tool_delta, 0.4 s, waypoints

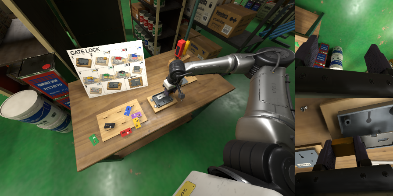R 142 503 362, 0 100 0, -89 0 -45, 37. L -328 138 -487, 0 100 0, -77 0 -64, 94. Base. Head -39 58. Camera 582, 0 85 53, 100 0 0

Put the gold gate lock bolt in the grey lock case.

R500498502500500501486 L500500500 B500500500
